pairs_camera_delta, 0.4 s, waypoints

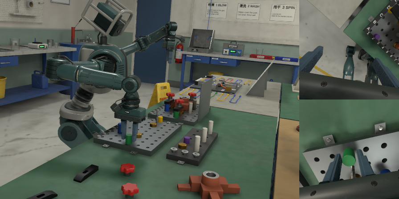R -79 145 1163, -6 97 24, -91 -15 38, 34. L 120 -249 1916, -7 97 24, 8 24 -97, 110. Base. Camera 467, 7 -97 -24

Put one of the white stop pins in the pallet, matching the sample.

R: position x=+0 y=-5 z=-1 grip=+5 | L: position x=+0 y=+0 z=+0 | base forward=+0 left=+0 turn_left=+0.0
